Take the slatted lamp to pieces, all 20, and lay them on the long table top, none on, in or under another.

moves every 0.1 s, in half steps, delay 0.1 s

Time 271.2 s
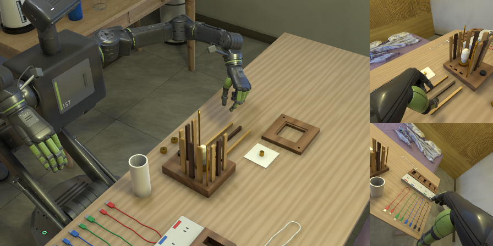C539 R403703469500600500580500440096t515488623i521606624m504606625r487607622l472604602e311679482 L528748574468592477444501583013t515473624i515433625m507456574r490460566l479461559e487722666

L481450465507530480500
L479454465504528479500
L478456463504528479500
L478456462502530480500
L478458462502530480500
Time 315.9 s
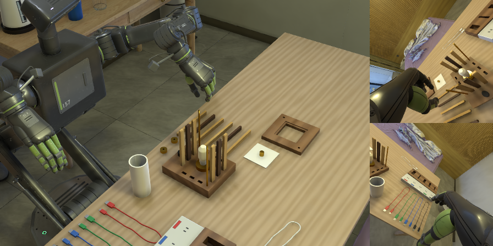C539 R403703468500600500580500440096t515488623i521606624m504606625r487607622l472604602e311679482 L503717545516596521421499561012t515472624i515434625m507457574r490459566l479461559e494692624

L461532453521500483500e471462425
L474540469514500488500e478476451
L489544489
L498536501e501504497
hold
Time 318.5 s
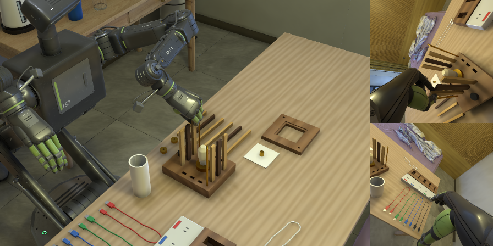C539 R403703468500600500580500440096t515488623i521606624m504606625r487607622l472604602e311679482 L497734536527590535421500561000t515463623i516445624m507457569r490460561l479460555e490687607

Lt501487496i502512495m500500497l500500498
hold
L500498504m500500497r500499498l500499498
L500498506
hold
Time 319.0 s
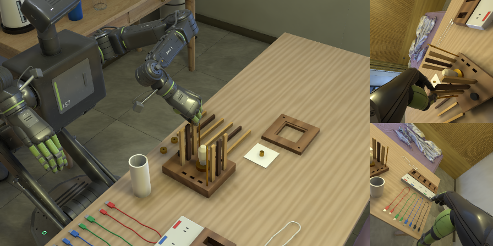C539 R403703468500600500580500440096t515488623i521606624m504606625r487607622l472604602e311679482 L497734536527590535421500561000t515462623i517444624m507456564r490459557l479459552e490687607

Li502513495m500499499r500499499l500499499
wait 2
L499494503
L499488503
L499480503
L499476503
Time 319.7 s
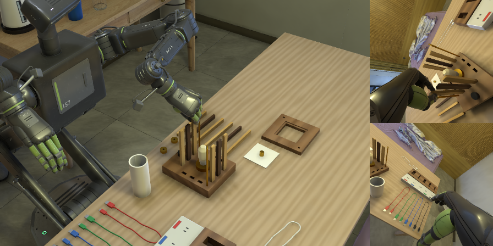C539 R403703468500600500580500440096t515488623i521606624m504606625r487607622l472604602e311679482 L497733536527590535421500561000t515462623i517444624m507455563r490458556l478458551e490687608

L501472502
L499468503
L496464506
L491460515e491474510
L481462534500498500500e485458528
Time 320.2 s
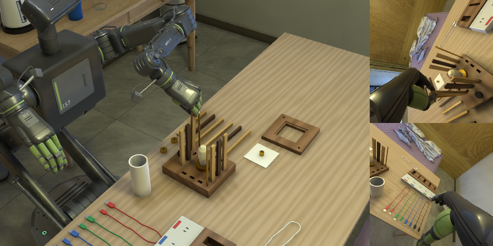C539 R403703468500600500580500440096t515488623i521606624m504606625r487607622l472604602e311679482 L496725537527590535421500561000t515462623i517444624m507455563r490458556l478458551e489684608

L473468556500496500500
L484482571497494503500
L503494581492494506500
L532502582489492509500t503487495r499499499
L552504580486492512500
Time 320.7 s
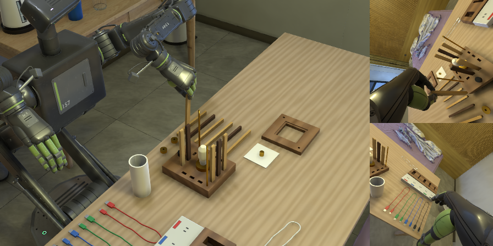C539 R403703468500600500580500440096t515488623i521606624m504606625r487607622l472604602e311679482 L494720554524592532419501558000t515462623i517444624m507455563r490458556l478458551e489679622

L566508570482494514500
L572510565478494515500
L579514561475494517500
L581516555472494516500e488550591
L582518553472496516500
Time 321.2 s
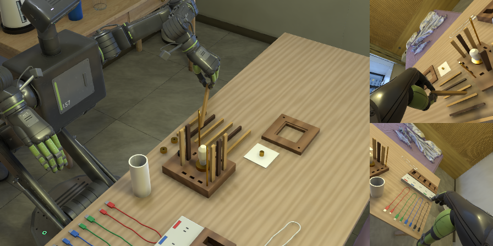C539 R403703468500600500580500440096t515488623i521606624m504606625r487607622l472604602e311679482 L512723571508599514415500553000t516462623i517444624m507455563r490457556l478458551e491692649

L583520555470496517500
L583522555470494517500
L582520553472494516500
L579524550472496516500
L577530551474496515500
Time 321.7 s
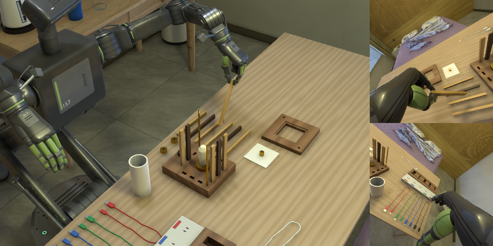C539 R403703469500600500580500440096t515488623i521606624m504606625r487607622l472604602e310679482 L534729584492599487413500549000t516462623i517444624m507455563r490457556l478458551e486704667

L574536549475494512500
L574540548476494510500
L573542546476494510500e498512505
L572542544477494512500
L573542546477494512500
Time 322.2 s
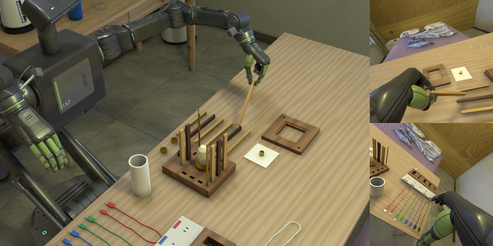C539 R403703469500600500580500440096t515488623i521606624m504606625r487607622l472604602e310679482 L554740596482592464411500545000t516462623i517444624m507455563r490457556l478458551e483710672

L570546545478496509500
L567548542478494509500
L559550538480494510500
L539546527487496505500
L517540510
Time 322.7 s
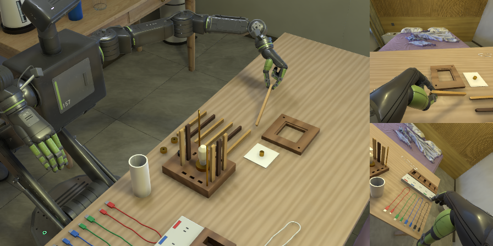C539 R403703469500600500580500440096t515488623i521606624m504606625r487607622l472604602e310679482 L571753606475580446409499542000t516462623i517444624m507455563r490457556l478458551e489716664

L505530502
L501524502
L501526508
L503534514
L506538515
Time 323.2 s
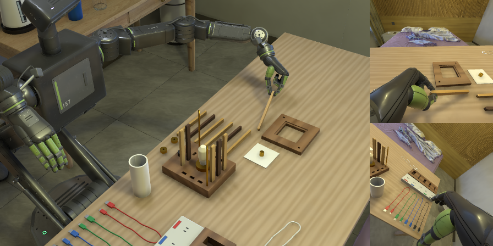C539 R403703469500600500580500440096t515488623i521606624m504606625r487607622l472604602e310679482 L573761608475580445409500541000t516462623i517444624m507455563r490457556l478458551e490720661

L505540513
L505540511
L504538509
L502534506
L502526504
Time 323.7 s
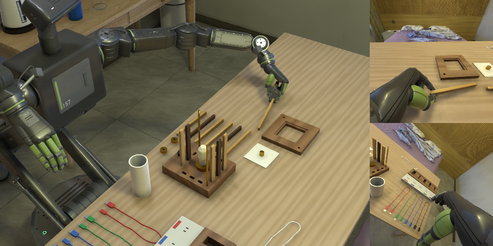C539 R403703469500600500580500440096t515488623i521606624m504606625r487607622l472604602e310679482 L574773612475580445409500541000t516462623i517444624m507455563r490457556l478458551e491725657

L500514500
L500506500
hold
hold
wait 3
L497496499
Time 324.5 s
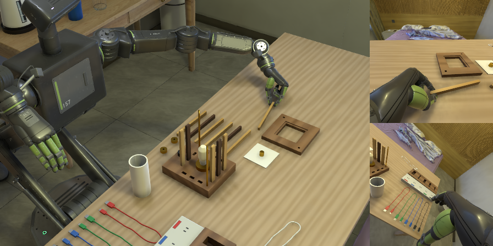C539 R403703469500600500580500440096t515488623i521606624m504606625r487607622l472604602e310679482 L575776612475580445409500541000t516462623i517444624m507455563r490457556l478458551e492728654

L497496497
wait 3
Lt501494498i501506498
Lt499500500i500501500
Lt500502500i500498500
Lt500504500i499496500
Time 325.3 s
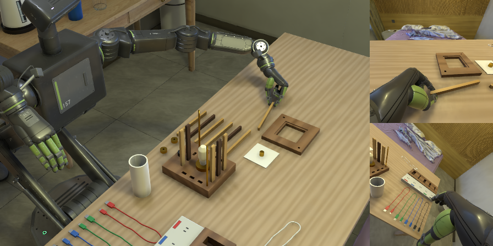C539 R403703469500600500580500440096t515488623i521606624m504606625r487607622l472604602e311679482 L575776611475580445409500541000t516463623i517443625m507455563r490457556l478458551e491727655

Li500497500
Lm500500501r500500501
Lt500503500i500498500m500500502r500501502l500501501
Lt500503501i499497501m500501507r500502506l501502505
L498494501t499505501i498495501m500501505r500501504l500502504
L498486501m500502505r500501506l501502506
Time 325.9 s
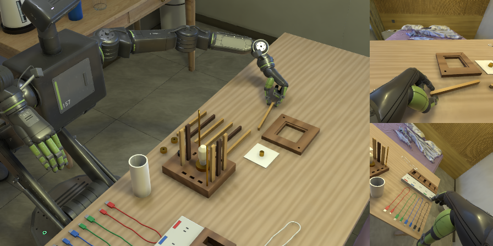C539 R403703469500600500580500440096t515488623i521606624m504606625r487607622l472604602e310679482 L575776611475580445409500541006t516468623i516438625m507456565r490458558l478459552e491727655

L498474501t499503500i499497500m500501504r500501505
L498460501r500502503l501500504e500476511
L497460499r500500502l500500502
Lm499499502r500500501
L500494500
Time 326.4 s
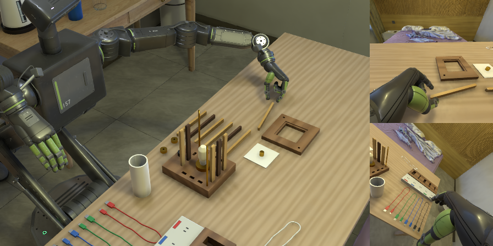C539 R403703469500600500580500440096t515488623i521606624m504606625r487607622l472604602e310679482 L574769612475580445409500541011t515472624i515434626m507458572r490460565l479461559e491723657

L500498500
Lm500499501
L493488494502502499500
L482474483506502498500
L466454471510502494500
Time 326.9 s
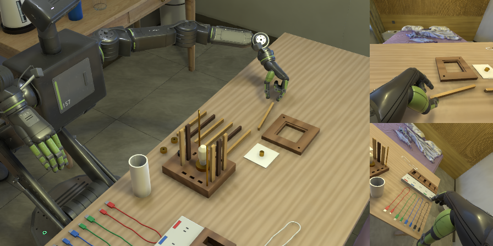C539 R403703469500600500580500440096t515488623i521606624m504606625r487607622l472604602e310679482 L574768611475580446409500542012t515472624i515433626m506456574r490460566l479461559e491723658

L455438458518504491500
L447428450520506490500
L443424446520506490500
L443428446520504492500
L442432444520504492500
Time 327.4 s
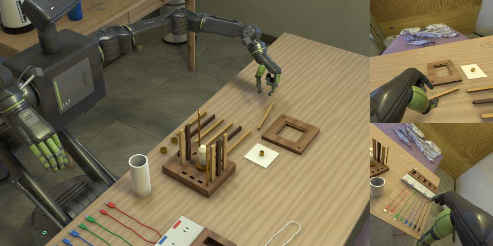C539 R403703469500600500580500440096t515488623i521606624m504606625r487607622l472604602e310679482 L563753601480589459411501545012t515472624i515433626m506456574r490460566l479461559e485714669

L440440443520506490500e497470499
L436450440520506490500
L431454437518504491500
L430458436518504491500
L430458436518506491500
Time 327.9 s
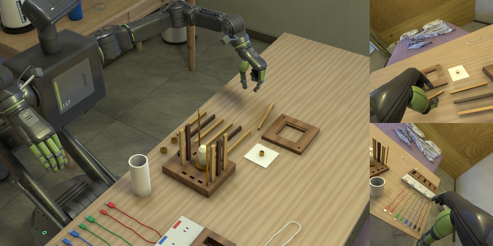C539 R403703469500600500580500440096t515488623i521606624m504606625r487607622l472604602e311679482 L546738586488597477412501548012t515472624i515433626m506456574r490460566l479461559e485707668

L430458434518506491500
L430458436518504491500
L430458436518504491500e515456446
L428458436518506491500
L431458437518506491500
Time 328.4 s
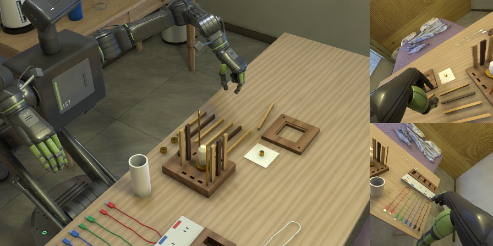C539 R403703469500600500580500440096t515488623i521606624m504606625r487607622l472604602e311679482 L528727569497600494415501552012t515472624i515433626m506456574r490460566l479461559e490699657

L430462436518504491500
L430464436517504489500e501446419
L431472433519506488500
L431486427524506484500
L434502423525506483500
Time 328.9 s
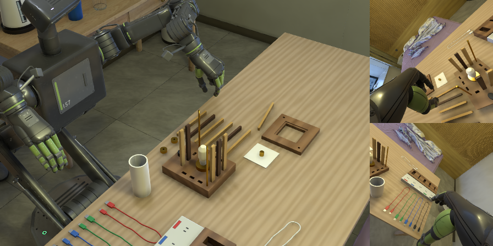C539 R403703468500600500580500440096t515488623i521606624m504606625r487607622l472604602e311679482 L509717552508599511417500556012t515472624i515433626m506456574r490460566l479461559e491685636

L437506420527508480500e473460381
L442514427525508481500
L450528441522506485500
L466540460515504489500
L486544482
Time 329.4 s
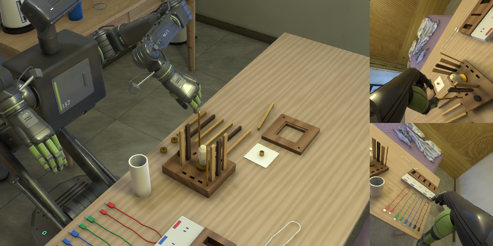C539 R402703468500600500580500440096t515488623i521606624m504606625r487607622l472604602e311679482 L493720532525591532421500561012t515472624i515433626m506456574r490460566l479461559e485677606

L497536497
hold
hold
hold
hold
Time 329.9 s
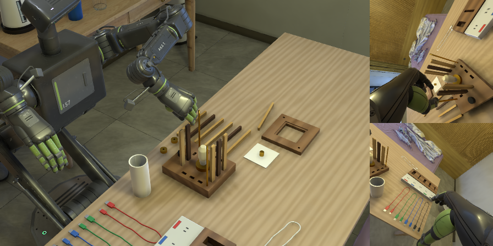C539 R403703468500600500580500440096t515488623i521606624m504606625r487607622l472604602e311679482 L492728530527590535421500562012t515472624i515433626m506456574r490460566l479461559e484680601

hold
hold
L502500506
hold
hold
hold
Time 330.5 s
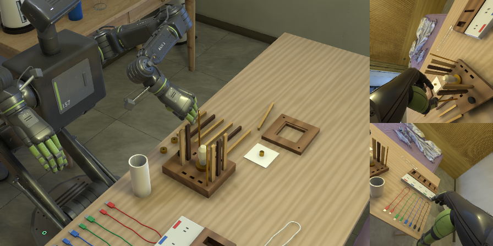C539 R403703468500600500580500440096t515488623i521606624m504606625r487607622l472604602e311679482 L492728530527590535421500562012t515472624i515433626m506456574r490460566l479461559e485680602

L501510502i500501500
L501520502e501504497
L501524502t501496500i501506499
L499520503t500497501i500505500
L499518503t500499500i500502499
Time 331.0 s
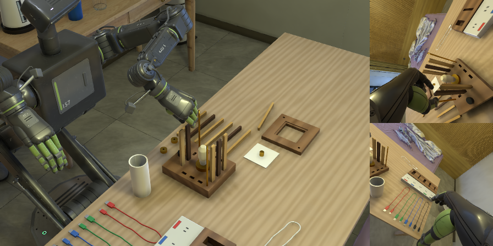C539 R403703468500600500580500440096t515488623i521606624m504606625r487607622l472604602e311679482 L492731530527590535421500562011t515471624i515435625m506456574r490460566l479461559e485681601

L501512502t501493498i501507498m500500499r500500499l500500499
Lt500499500i500500501m500500501r500500501l501500500
Li500499501
Lt499499501i500501501m500500501r500500501l500500501
Lt500496500i501505500
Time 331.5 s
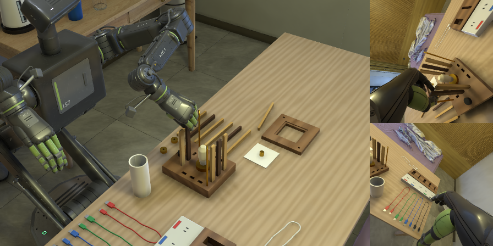C539 R403703468500600500580500440096t515488623i521606624m504606625r487607622l472604602e311679482 L492734530527590535421500562005t515468624i516439626m506456574r490460566l479461559e486682601

Lt500495500i500505500
Lt500495500i500505500
Lt500498500i500505500
Lt500495498i501507497m500500499r500500499l500500499
Lt501488495i502513494m500500497r500500497l501500497
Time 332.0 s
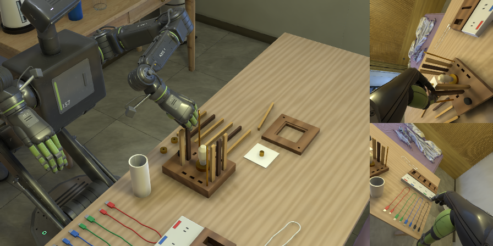C539 R403703468500600500580500440096t515488623i521606624m504606625r487607622l472604602e311679482 L492734530527590535421500562000t515464625i516444627m506456575r490460566l478461560e486682601

Lt502482493i503516492
Lm500500497r500500497l501499497
Lt502484494m500500497r500500497l501500497
Lm500500497l501500498
Lm500500497r500500497l500500498
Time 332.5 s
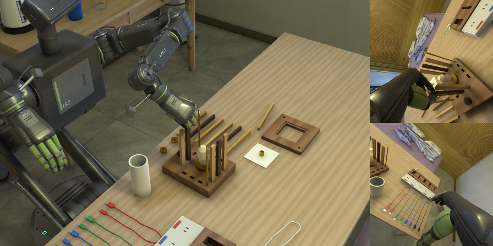C539 R403703468500600500580500440096t515488623i521606624m504606625r487607622l472604602e311679482 L492734530527590535421500562000t515463624i516445625m506456570r490460562l479461555e486682601

hold
Lm500500497r500499497l500500498
L501494502
L501488502m500500497r500499498l500499498
L502482504
L500476504m500500497r500499498
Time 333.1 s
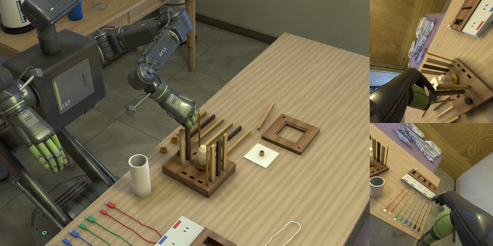C539 R403703468500600500580500440096t515488623i521606624m504606625r487607622l472604602e311679482 L492733530527590535421500562000t515463624i516445625m506456565r490459558l479460552e485682601

L499472503
L499468503m500499498r500499499l500499499
L496464506
L490460513
L481462534500498500500r499499499l500499500e492474523
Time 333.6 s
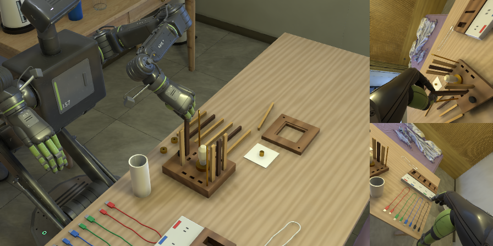C539 R403703468500600500580500440096t515488623i521606624m504606625r487607622l472604602e311679482 L491725531527590534421500562000t515463624i516445625m506455563r490458556l478459551e484679602

L474468554500496500500
L481480569498496501500e497468555
L499492576495494504500e501476571
L526500578494494507500
L547502578490494508500
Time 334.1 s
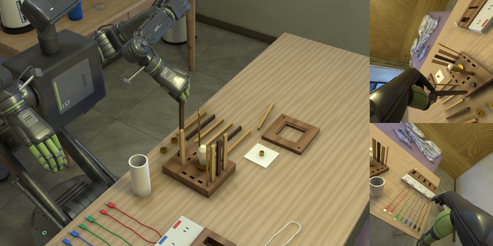C539 R402703468500600500580500440096t515488623i521606624m504606625r487607622l472604602e311679482 L488720546524591533419500559000t515463624i516445625m506455563r489457556l478458551e484672615

L559502575489494509500
L560504573489494509500e514532596
L563506569485496511500
L566508566479496513500
L570514564476494514500
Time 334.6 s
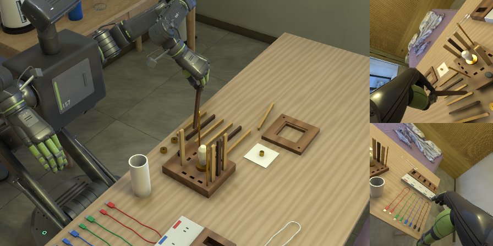C539 R403703468500600500580500440096t515488623i521606624m504606625r487607622l472604602e310679482 L504721565515596522416500555000t515463624i516445625m506455563r489457556l478458551e488681641

L573516563474494515500
L573518561472496516500
L571518557471496518500
L572520559471496518500
L574520558472494516500
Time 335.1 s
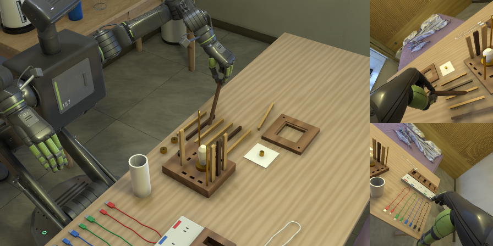C539 R403703469500600500580500440096t515488623i521606624m504606625r487607622l472604602e310679482 L523726580498600497414500551000t515463624i516445625m506455563r489457556l478458551e486697665

L571526557473494513500
L568530554473496513500
L566536555475496512500
L566540555477494512500
L566544555477494512500
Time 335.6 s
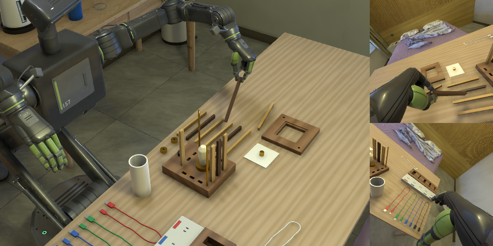C539 R403703469500600500580500440096t515488623i521606624m504606625r487607622l472604602e310679482 L541735595485595473412500547000t515463624i516445625m506455563r489457556l478458551e480708676

L565544553477494512500
L564546551477494512500
L562546550478494509500
L558548547478496509500e514508481
L552548541480496508500
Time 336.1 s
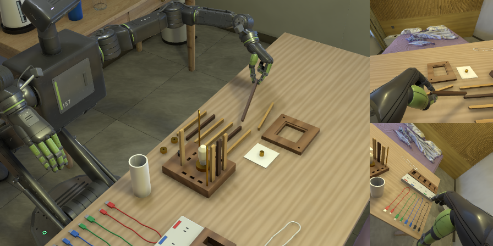C539 R403703469500600500580500440096t515488623i521606624m504606625r487607622l472604602e310679482 L558747609477585452410500543000t515463624i516445625m506455563r489457556l478458551e480712677

L534544525487496505500
L515540511
L503530501
L500524500
L502526506
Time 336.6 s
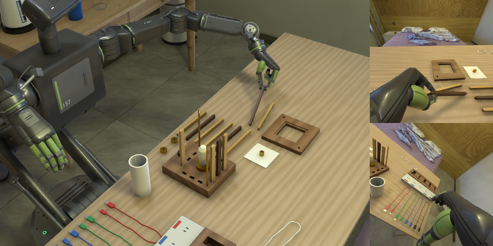C539 R403703469500600500580500440096t515488623i521606624m504606625r487607622l472604602e310679482 L565758613475580445409500541000t515463624i516445625m506455563r489457556l478458551e483715672

L505534513
L506538515
L505540513
L504540509
L503538507
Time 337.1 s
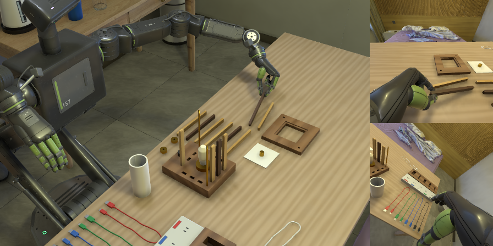C539 R403703469500600500580500440096t515488623i521606624m504606625r487607622l472604602e310679482 L566768616475580445409500541000t515463624i516446625m506455563r489457556l478458551e484719670

L502532506
L502526504
L499516503
L498506501
hold
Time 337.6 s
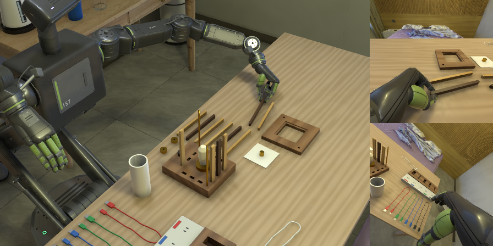C539 R403703469500600500580500440096t515488623i521606624m504606625r487607622l472604602e310679482 L567776618475580445409500541000t515463624i516446625m506455563r489457556l478458551e486722668

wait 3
L498498496
hold
hold
Lt503483494i503514494
hold
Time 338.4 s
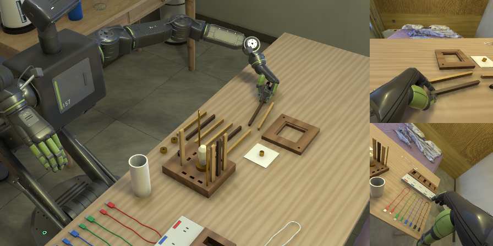C539 R403703469500600500580500440096t515488623i521606624m504606625r487607622l472604602e310679482 L567776617475580445409500541000t515463624i516446625m506455563r489457556l478458551e485722668

Lt502487496i501511496
Lt500496499i499504499
Lt499502500i499499500
Lt500504500i500498500
Lt500505500i500496500
